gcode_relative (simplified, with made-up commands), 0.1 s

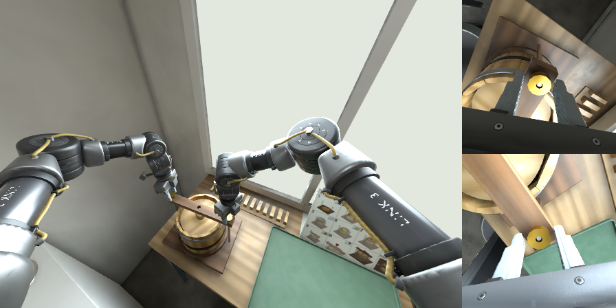R 477 48 256, 0 0 -100, 79 -61 0, 40. L 563 332 257, 0 0 -100, 100 -5 0, 40. Base. Camera 136 8 861, 78 7 -62, 9 -100 0

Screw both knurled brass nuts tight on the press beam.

T1 G91 G1 X0.0 Y-0.2 Z-0.7 A0.0 B0.0 C1.6 S0.4
T2 G91 G1 X0.2 Y0.8 Z0.4 A0.0 B0.1 C1.9 S0.2
